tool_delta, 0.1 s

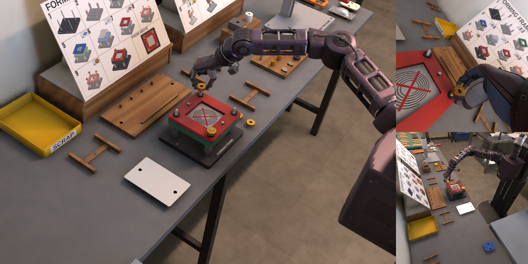R 120 947 1191, 0 100 0, -97 0 23, 20, tips 13 22 104, 21 54 105, 4 55 105, -8 35 48, -18 35 44. Base. Camera 1080, 8 69 72, 99 -11 0

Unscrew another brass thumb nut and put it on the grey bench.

R500499499500500500485t502516495i498489497m500493497r500501499l500500500 B500500500
